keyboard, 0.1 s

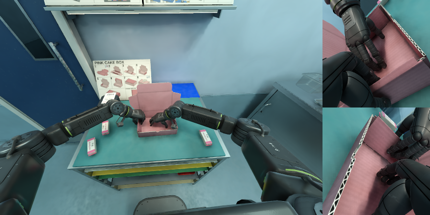R -16 568 388, 0 100 8, -99 -2 17, 81, tips 15 -9 102, 18 90 104, 3 88 105, -10 90 102, -24 88 86. L -125 543 393, 1 100 10, -96 4 -28, 11, tips 13 -17 105, 18 -39 105, 3 -42 107, -11 -47 102, -23 -47 92. Base. Head -5 46. Camera 1452, 0 72 69, 100 0 0

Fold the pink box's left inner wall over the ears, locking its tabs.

R> middle 1 1 0 L> a2 f1 w1 i4 e1 j1 x11
